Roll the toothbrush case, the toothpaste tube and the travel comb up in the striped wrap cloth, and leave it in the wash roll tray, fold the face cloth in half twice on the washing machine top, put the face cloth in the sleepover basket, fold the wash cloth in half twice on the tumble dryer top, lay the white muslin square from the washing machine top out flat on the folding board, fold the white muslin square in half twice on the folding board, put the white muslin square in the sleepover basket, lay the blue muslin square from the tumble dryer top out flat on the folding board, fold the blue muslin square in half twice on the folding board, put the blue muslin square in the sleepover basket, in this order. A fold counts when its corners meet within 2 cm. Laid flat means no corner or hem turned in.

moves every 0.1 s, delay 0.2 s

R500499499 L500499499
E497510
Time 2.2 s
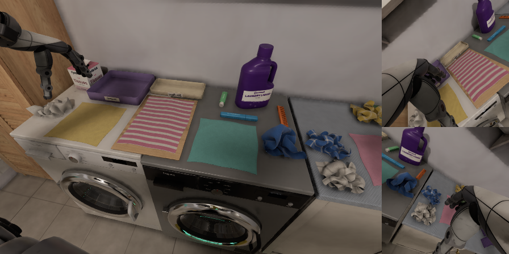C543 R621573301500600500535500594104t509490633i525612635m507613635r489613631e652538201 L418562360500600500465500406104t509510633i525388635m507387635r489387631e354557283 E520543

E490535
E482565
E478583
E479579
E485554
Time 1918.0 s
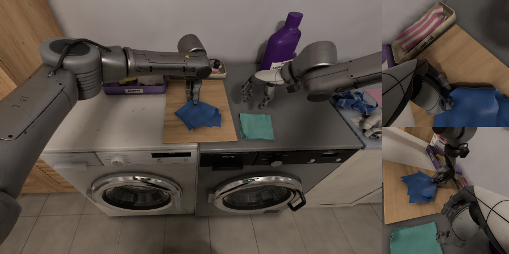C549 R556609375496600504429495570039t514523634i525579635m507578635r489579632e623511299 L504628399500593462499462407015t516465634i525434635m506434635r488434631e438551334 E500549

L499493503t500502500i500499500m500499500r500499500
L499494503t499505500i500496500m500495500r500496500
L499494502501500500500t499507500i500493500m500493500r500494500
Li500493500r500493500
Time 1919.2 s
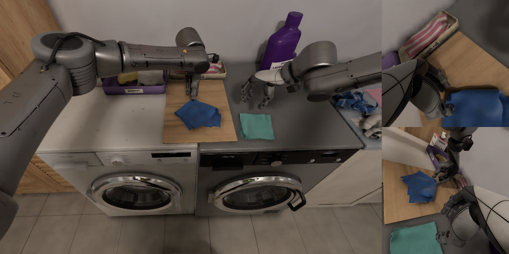C549 R556609375496600504429495570039t514523634i525579635m507578635r489579632e623511299 L502621401498595467495467406036t514475634i525423635m506423635r488422631e436548334 E500549

L484482484506513498500e467489494
L485490476505514498500t500501500e464495492
L484496471505514497500e462499490
L483496471504515497500e463497488
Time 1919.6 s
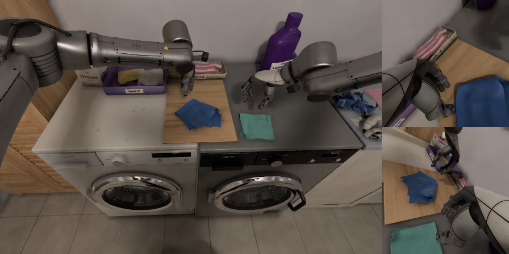C549 R556610375496600504429495570039t514523634i525579635m507578635r489579632e623511299 L496613396495598479478478405037t514476634i525422635m506422635r488422631e421542332 E500549

L483496471504515497500
L484497471504514497500i500499500m500499500r500499500
L484496471505514497500
L484496471504515498500
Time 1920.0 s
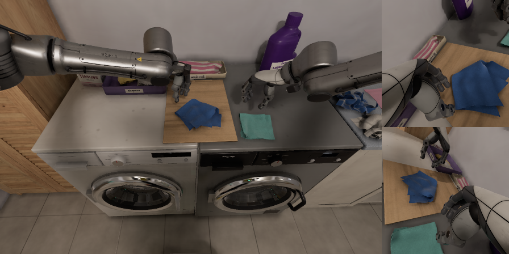C549 R557609375496600504429495570039t514523634i525579635m507578635r489579632e623511299 L490611385495599488457487410038t514477634i525422635m506422635r488422631e405540327 E500549

L484497471504515498500
L485497473504514497500
L490498483502509498500
L496499493
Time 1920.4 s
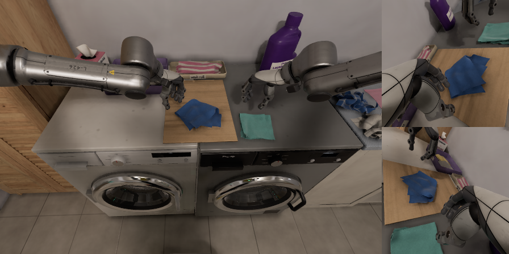C549 R557609375496600504429495570039t514523634i525579635m507578635r489579632e623511299 L483609373497600496439495421039t514477634i525422635m506421635r488421632e390540320 E500549

hold
hold
hold
hold
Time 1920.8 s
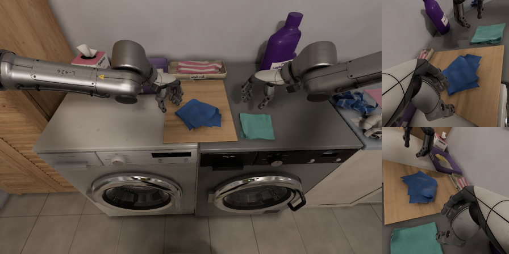C549 R557609375496600504429495570039t514523634i525579635m507578635r489579632e623511299 L482609371498600497435497424039t514477634i525422635m506421635r488421632e386541316 E500549

Lt500498500i500496500m500499500
Lt503484500i501476499m500487502r500495501
Lt508456493i503451490m500466503r499473501
Lt513434478i503441479m499431487r496451494
Lt513439470i502456476m498432475r494439479
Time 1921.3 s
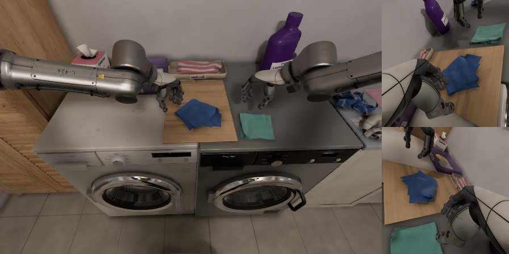C549 R557609375496600504429495570039t514523634i525579635m507578635r489579632e623511299 L482609371498600497435497424042t516467634i526406636m507413637r488417632e386540317 E500549

Lt509461473i501477483m498458478r494453475
Lt504484485i500490491
Li500497498m500500499
Lt500502501i501507507m500524514r500507506
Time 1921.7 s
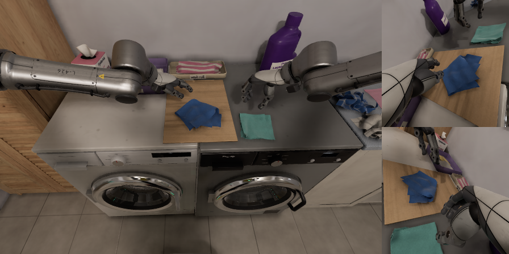C549 R557609375496600504429495570039t514523634i525579635m507578635r489579632e623511299 L482609371498600497435497424038t529399605i529351611m505340616r482349611e386540317 E500549

Lt499508502i502519516m500583515r503559523
Lt498514500i502524517m501610474r507605497
Lt498512499i502518511m501582437r507597450
Lt498510500i501512506r506550437
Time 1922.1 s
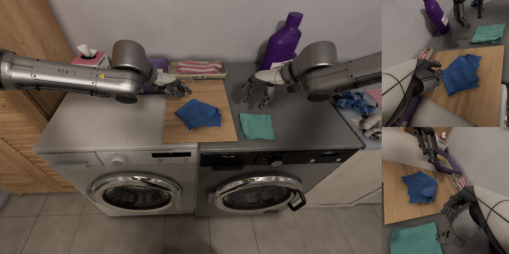C549 R557609375496600504429495570039t514523634i525579635m507578635r489579632e623511299 L482609371498600497435496424005t529402604i530362621m504400635r483385629e386540317 E500549

Lt499506501i500508504
Lt500503500
Lt500501499i500503501m501500498r500499494
Rt500502500i500504500m500501500 Lt500501501m501500498
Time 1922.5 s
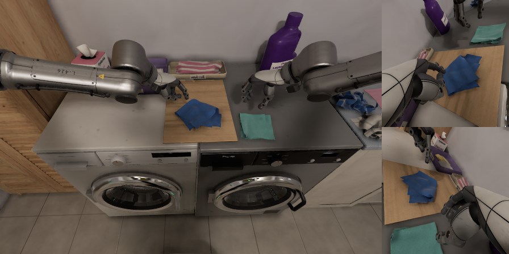C549 R557609375496600504429495570039t514523634i525579635m507578635r489579632e623511299 L482609371498600497435497424000t527414603i531379630m505457572r489460568e386540317 E500549

Rt503517500i501521500m500514503r499505501 Lt500501500m500500498
Rt508545493i502545492m499544501r498526501 Lm500500498
Rt513567476i503562476m499562491r496549494
Rt513561469i502546476m498563477r494562479
